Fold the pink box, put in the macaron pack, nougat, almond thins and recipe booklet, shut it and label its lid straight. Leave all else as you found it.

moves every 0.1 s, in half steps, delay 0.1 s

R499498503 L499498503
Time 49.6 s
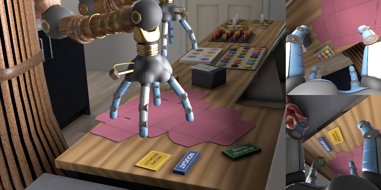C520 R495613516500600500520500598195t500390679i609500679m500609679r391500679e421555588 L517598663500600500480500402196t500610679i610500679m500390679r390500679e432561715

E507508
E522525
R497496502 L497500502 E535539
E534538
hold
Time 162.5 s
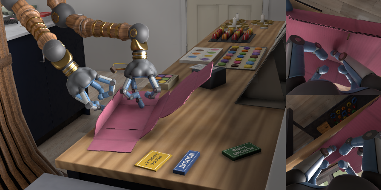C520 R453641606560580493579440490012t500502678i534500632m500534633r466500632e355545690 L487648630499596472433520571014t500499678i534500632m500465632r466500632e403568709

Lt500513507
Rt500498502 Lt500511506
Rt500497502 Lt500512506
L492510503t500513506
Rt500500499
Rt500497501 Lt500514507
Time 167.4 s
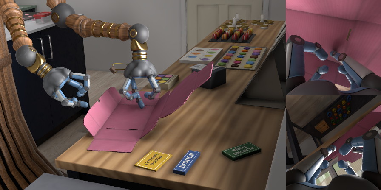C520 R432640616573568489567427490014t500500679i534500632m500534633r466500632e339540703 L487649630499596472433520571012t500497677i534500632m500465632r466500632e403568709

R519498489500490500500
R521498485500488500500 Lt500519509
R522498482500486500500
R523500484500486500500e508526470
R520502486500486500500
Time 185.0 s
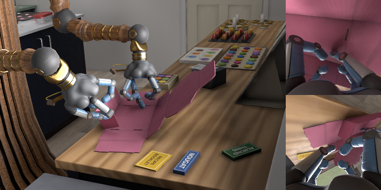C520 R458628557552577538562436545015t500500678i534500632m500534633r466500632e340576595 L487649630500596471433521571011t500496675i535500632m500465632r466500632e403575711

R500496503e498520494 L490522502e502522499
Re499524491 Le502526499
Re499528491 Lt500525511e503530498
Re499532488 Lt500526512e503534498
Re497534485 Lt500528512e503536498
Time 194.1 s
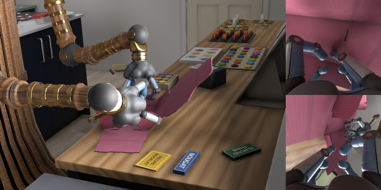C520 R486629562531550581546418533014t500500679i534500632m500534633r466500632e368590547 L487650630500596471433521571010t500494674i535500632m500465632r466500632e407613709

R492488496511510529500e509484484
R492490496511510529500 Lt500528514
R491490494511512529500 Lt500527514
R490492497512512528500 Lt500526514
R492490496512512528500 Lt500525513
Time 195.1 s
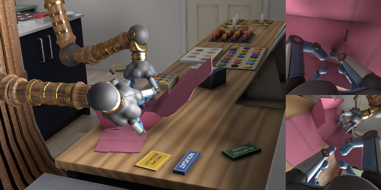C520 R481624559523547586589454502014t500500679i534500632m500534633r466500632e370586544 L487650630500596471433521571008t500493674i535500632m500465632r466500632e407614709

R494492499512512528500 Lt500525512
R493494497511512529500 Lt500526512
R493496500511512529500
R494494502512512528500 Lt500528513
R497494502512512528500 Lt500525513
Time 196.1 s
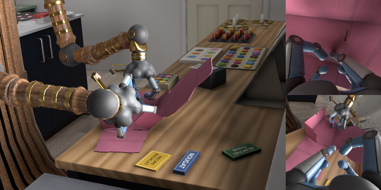C520 R478622558519538590596511475014t500500679i534500632m500534633r466500632e372584542 L487650630500596471433521571008t500493675i535500632m500465632r466500632e407614709

R500500503512512528500 Lt500530513
R500500503511512529500 Lt500532514
R500500507509510528500 Lt500529514
R500500507508510521500
R500500507506508515500
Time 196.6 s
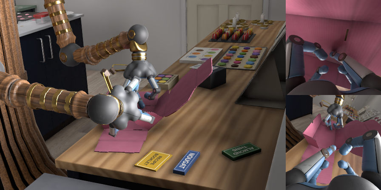C520 R478622559519534592586539467014t500500679i534500632m500534633r466500632e373583542 L487649630500596471433521571009t500494675i535500632m500465632r466500632e407613709

R499498506504504509500 Lt500532513
R500498503 L494524502t500533514
hold
R500498503500500500500 L492524503t500528513
R500498503 Lt500527513
Rt500501499i498500504m500499504r501500504 Lt500526513
Rt500509495i494501522m500494523r505500523 Lt500526513
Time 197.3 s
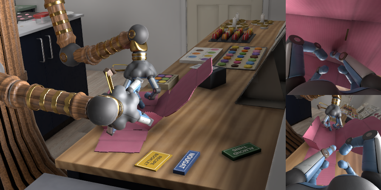C520 R478622559520533592582545466014t500500679i534500632m500534633r466500632e372584543 L487649630500596471433521571011t500496675i535500632m500465632r466500632e407613709

Rt500519488i492503544m500493543r505502544 Lt500529513
Rt500523485i503504549m499503549r497503549
Rt500515489i503504533m499503533r498503533 Lt500531513
Rt500508494i499502513m500499513r502502512 Lt500533514
Rt500507494 Lt500531514
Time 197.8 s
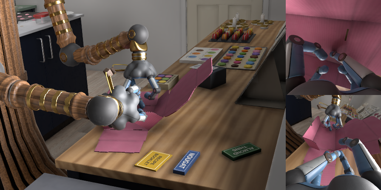C520 R478622559520533592583545466000t500523665i537504687m499537688r462503687e373584543 L487649630500596471433521571010t500495675i535500632m500465632r466500632e407613709

Ri495501500r504500500 Lt500530513
Rt500503498 Lt500531513
Rt500488508m501508500 Lt500532513
Rr501500500 Lt500528513
Rt500488508 Lt500527513
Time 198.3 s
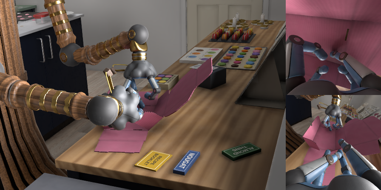C520 R478622559520533592582545466000t500524663i532506690m499536690r467504690e373584543 L487649630500596471433521571011t500496675i535500632m500465632r466500632e407613709

Rt500492502m500508500
Rt500484508m500509500 Lt500525513
Rt500479511m500510500 Lt500524513
Rt500473513m500512500 Lt500524512
Rt500475509m500514500 Lt500528513
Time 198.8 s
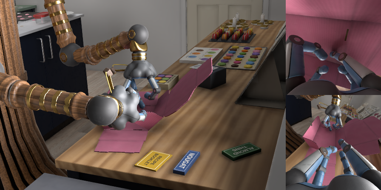C520 R478622559520533592583545466029t500501677i532506690m500549690r468504690e373584543 L487649630500596471433521571010t500494675i535500632m500465632r466500632e407613709

Rt500478506m500514500 Lt500527512
Rt500477505m500515499 Lt500530513
Rt500474504m500514499
Rt500473503m500514498 Lt500529513
Rt500471501m500514498 Lt500528513
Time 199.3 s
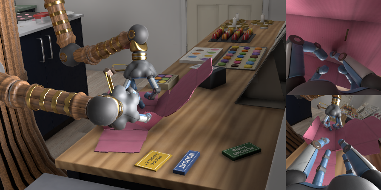C520 R478622559520533592582545466088t500462689i532506690m500569690r468504690e373584543 L487649630500596471433521571010t500495675i535500632m500465632r466500632e407613709

Rt500469499m500514497 Lt500527513
Rt500470497m500515497 Lt500526513
Rt500471495m500514496 Lt500525513
Rt500472492m500515496
Rt500472490m500514496 Lt500527512
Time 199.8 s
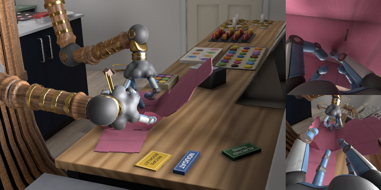C520 R478622559520533592583545466156t500415687i532506690m500591686r468504690e373584543 L487649630500596471433521571010t500495675i535500632m500465632r466500632e407613709

Rt500471488m500514495 Lt500528513
Rt500472486m500512495
Rt500473484m500511495 Lt500526513
Rt500475483m500512494 Lt500527513
Rt500483487m500512494 Lt500529513
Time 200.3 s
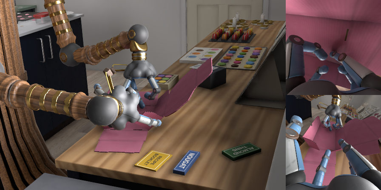C520 R478622559520533592583545466195t500370668i532506690m500610679r468504690e373584543 L487649630500596471433521571010t500494675i535500632m500465632r466500632e407613709

Rt500488490m500512493 Lt500529512
hold
R501500504 Lt500531513
R501502512 Lt500529514
R503506522 Lt500528514
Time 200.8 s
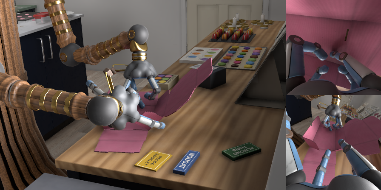C520 R478623559520533592582545466195t500350653i532506690m500625671r468504690e373584543 L487650630500596471433521571011t500496675i535500632m500465632r466500632e407613709

R505510531 Lt500527513
R506512537501502502500
R507510541 Lt500530512
R507510541 Lt500529512
R509512540e502508510 Lt500531513
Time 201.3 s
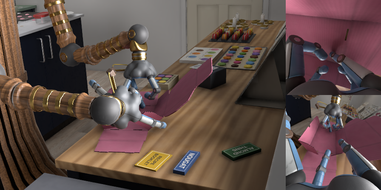C520 R480625568521532592582546466195t500350653i532506690m500625671r468504690e372588547 L487649630500596471433521571009t500494676i535500632m500465632r466500632e407613709

R511512541 Lt500533514
R510512542 L492524503t500531514
R510514542 Lt500529514
R509514540 Lt500531514
R509512538 Lt500529513
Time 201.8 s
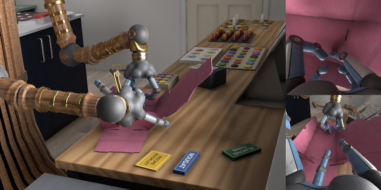C520 R482629579520533592582546466195t500350653i532506690m500625671r468504690e372591551 L487649630500596471433521571011t500496675i535500632m500465632r466500632e407613709

R508514536
R507512531
R506508523
R505504514
Lt500528513
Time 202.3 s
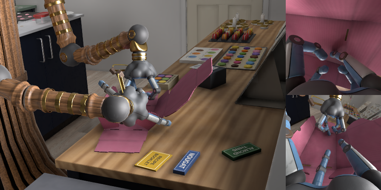C520 R485633587521532592582546466195t500350653i532506690m500625671r468504690e373593555 L487650630500596471433521571011t500496675i535500632m500465632r466500632e407613709

Lt500527513
hold
Lt500526513
R497500502499498498500 Lt500525513
R494500502498498497500 Lt500524513
R491502501497496492500 L492524503t500523512
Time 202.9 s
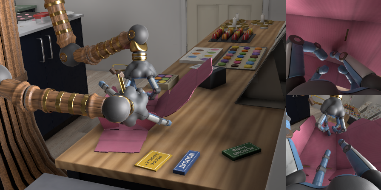C520 R485633588520533592583545466195t500350653i532506690m500625671r468504690e373593555 L487650630500596471433521571010t500495674i535500632m500465632r466500632e407613709

R488502504498494490500 Lt500520510
R485504503498494490500 Lt500523511
R484504501496492488500e492500496
R482506503496492488500
R482506503495492489500m500498501 L494524502
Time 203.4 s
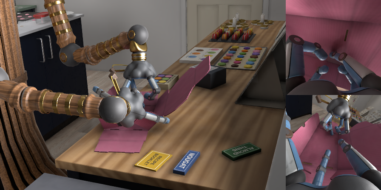C520 R481634588518533592589535470195t500350653i532506690m500626670r468504690e370595555 L487650630500596471433521571009t500494674i535500632m500465632r466500632e407614709

R484506501496492488500m500497502 Lt500523512
R487506502496492488500m500496503
R490508502496492488500m500495504 Lt500523512
R488506501495490486500m500493505
R488506501495490486500m500492505 Lt500522512
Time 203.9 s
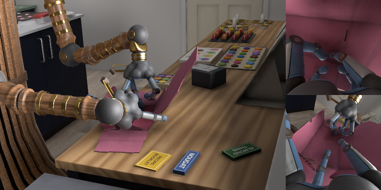C520 R477636587517535592594522475195t500350653i532506690m500626671r468504690e368596556 L486650630500596471433521571009t500493674i535500632m500465632r466500632e407614709

R490508502496492488500m501491504
R491508501498492487500m502495502
R491508501497490485500m502500499 Lt500522511
R493508500497490485500m503503497 Lt500523511
R494508499496492488500m503506495 Lt500524512
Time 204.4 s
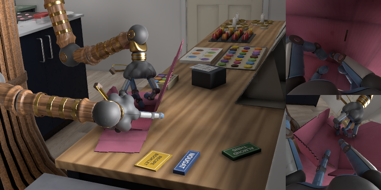C520 R474638586515536592598508481195t500350653i532506690m499623672r468504690e367596556 L486650630500596472433521571008t500493674i535500632m500465632r466500632e407614709

R496506501498492490500m503506495 Lt500521511
R496504501499494491500m502506496 Lt500521512
R497502500498496494500m500502500 Lt500522512
Rm498494505
Rm497494505 Lt500524512
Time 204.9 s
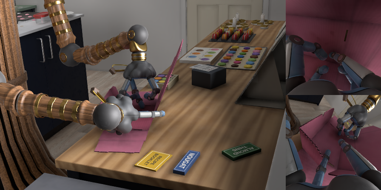C520 R473640586514536592599500485195t500350653i532506690m501631667r468504690e367596556 L486650630500596471433521571007t500492674i535500632m500465632r466500632e407614709

Rm497494505
Rm497493505 Lt500525512
Rm498490506 Lt500526512
Rm501489506 Lt500527512
Rm503491504 Lt500529513
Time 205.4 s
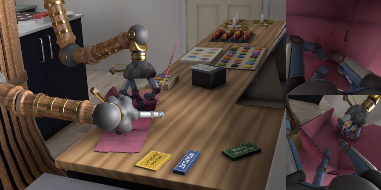C520 R473640585514536592599500485195t500350653i532506690m497624672r468504690e367596556 L486650630500596471433521571008t500493674i535500632m500465632r466500632e407614709

Rm505497500 Lt500531514
Rm506503497 Lt500533515
R498502504m506507494
R500504503m504510493 Lt500531514
R501504502m500510494
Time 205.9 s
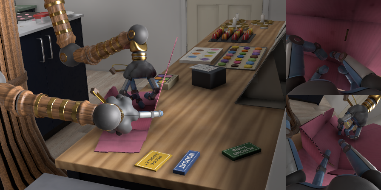C520 R473640586514536592599500485195t500350653i532506690m504625670r468504690e367596556 L487650630500596471433521571010t500495675i535500632m500465632r466500632e407614709

R501504502m495506498 Lt500530514
R500506503m491496504 Lt500529514
R500506503m489494505 Lt500528514
R500506503m491490507 Lt500528513
R500506503m496490506 Lt500527513
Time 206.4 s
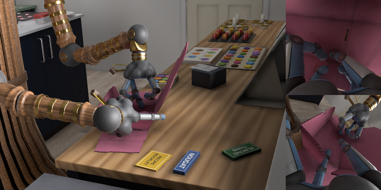C520 R473642585514536592599500485195t500350653i532506690m494630668r471504689e368596556 L487649630500596471433521571009t500494675i535500632m500465632r466500632e407614709

Rm500493504 Lt500529513
Rm503498502r495500501 Lt500527513
Rm503501500r493499502 Lt500528513
R499502506500500500500m503502499 Lt500529513
L494524502t500531513
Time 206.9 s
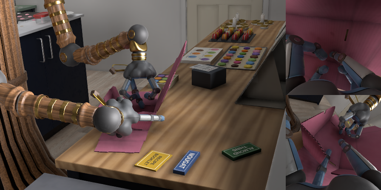C520 R473642585514536592599500485195t500350653i532506690m493627671r472503689e368596556 L487650630500596471433521571009t500494675i535500632m500465632r466500632e407614709

Lt500530513
Rm500498501 Lt500530514
R498504504m498495503 Lt500531514
Rm497494504 Lt500530514
R501506504m497494504 Lt500528514
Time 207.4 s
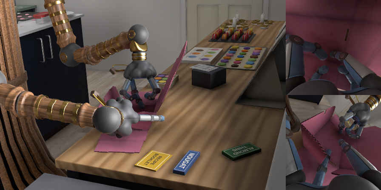C520 R473643585514536592599500485195t500350653i532506690m493627671r473503689e368596557 L487650630500596471433521571011t500496675i535500632m500465632r466500632e407613709

Rm498495503 Lt500528514
Rm500497501 Lt500526513
R499506506 Lt500523511
L492526503t500524511
R499506506 Lt500523512
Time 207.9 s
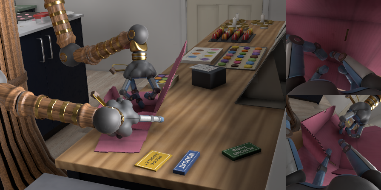C520 R474643585514536592599499485195t500350653i532506690m492624672r475502688e368596556 L487650630500596471433521571010t500494675i535500632m500465632r466500632e407613709

Lt500522512
R499506506 Lt500521511
R499506506506500501500t500501501r490499502 Lt500526512
R500506503508500501500m499500500 Lt500525512
R500504503510500500500 Lt500524512
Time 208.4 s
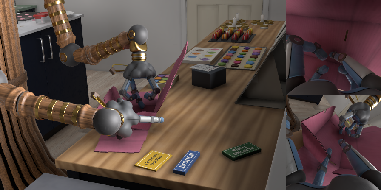C520 R473643585514535593599500485195t500350653i532506690m492624672r477503688e368596556 L487650630500596471433521571009t500494674i535500632m500465632r466500632e407614709

R500504503509500499500 L494524502t500523512
Lt500527513
hold
R498508504
R498508504506500501500 Lt500529513
Lt500530513
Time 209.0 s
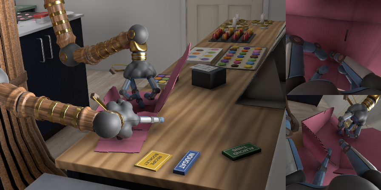C520 R474643585514532594599500485195t500351654i532506690m491624672r476502688e370595556 L487650630500596471433521571008t500493675i535500632m500465632r466500632e407613709

Lt500532514
Lt500530514
Lt500531514
R498510504 Lt500529513
Lt500531513
R498512504 Lt500531514
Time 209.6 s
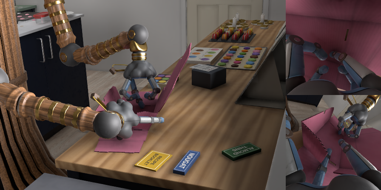C520 R474643585514532594599500485195t500351654i532506690m491624672r477501688e370595556 L487650630500596471433521571010t500495675i535500632m500465632r466500632e407613709

Lt500526513
Lt500525513
R498512504
Lt500528513
Lt500530513
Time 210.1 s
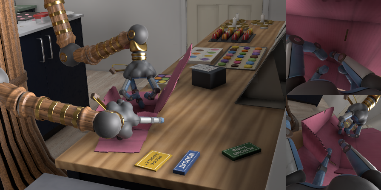C520 R474643585514532594599500485195t500351654i532506690m491624672r478501687e370595556 L487650630500596471433521571009t500494675i535500632m500465632r466500632e407613709

Lt500531514
Lt500529513
Lt500527513
Lt500527513
L500498503500500500500t500526513
R498512504 L497496507502500503500t500525513
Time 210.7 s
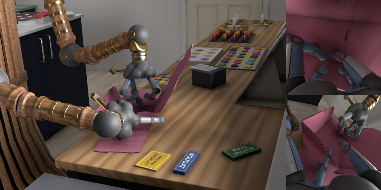C520 R474643585514533593599500485195t500351654i532506690m491624672r478501687e370595556 L487649630500596471433522571011t500496675i535500632m500465632r466500632e407613709

L492498513t500524510
L490488521502502503500t500520508
L495478528500504500500t500519507
L500482532494512495500t500513504
L504488537489522491500t500492497
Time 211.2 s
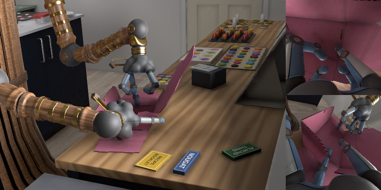C520 R474643585514533593599500485195t500351654i532506690m491624672r480500687e369596556 L486644634500596471435522573037t500522688i535500632m500465632r466500632e407614709

L508496539489526488500t500483494
L512498538489526488500t500478491
R496512505 L513498540488524489500
L513498542486524488500
L511500541488524486500
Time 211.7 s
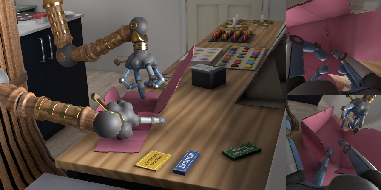C520 R474643585514533593599500485195t500351654i532506690m491624672r480500687e369596556 L489643644502592460457537582017t500501679i535500632m500465632r466500632e401615715

L512498538488524486500
L512500538488524489500
L514500537489526488500
L517500535488526486500
L517502532488524486500
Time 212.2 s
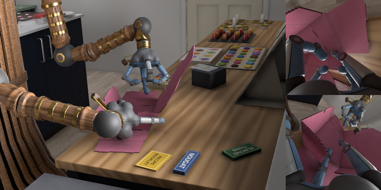C520 R474643585515533593599500485195t500351654i532506690m491624672r480500687e369596556 L493642655502586449484551585016t500501679i535500632m500465632r466500632e398616719

L524502534491524487500
L529502534491526487500
L530504533491526487500
L531506527491524487500
L534508518491524487500
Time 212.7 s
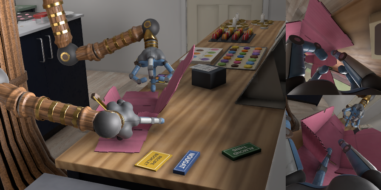C520 R474643585515533593599500484195t500351654i532506690m491624672r480500687e369596556 L500643663499580440512559580016t500501679i535500632m500465632r466500632e402616720

L537508508492522489500
L539508497494516492500
L538510488498508494500
L532508483
L525506483
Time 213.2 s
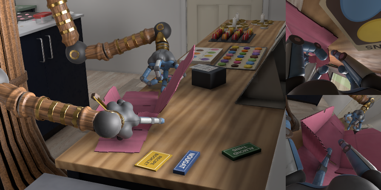C520 R474643585515533593599500484195t500351654i532506690m491624672r480500687e369596556 L511646663495577436529562573016t500501679i535500632m500465632r466500632e412613719

L513502491
hold
hold
L499500498
hold
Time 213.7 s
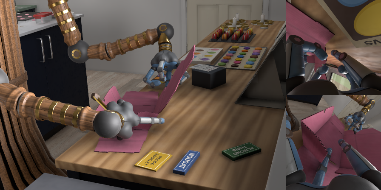C520 R474643585515533593599500484195t500351654i532506690m491624672r480500687e369596556 L513646661496577437528562573016t500501679i535500632m500465632r466500632e415612718

L501496494
L502492486497500500500
L502490479497502500500
L499490474496502498500
L497490468
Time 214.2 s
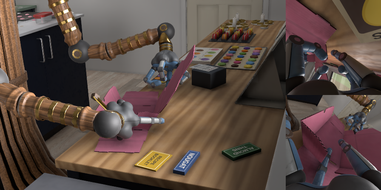C520 R474643585515533593599500484195t500351654i532506690m491624672r480500687e369596556 L514645657495576436529563572016t500501679i535500632m500465632r466500632e416612717

L493492466494500499500
L488492469493500500500
L483492475493500500500
L476488487
L470484499496498498500
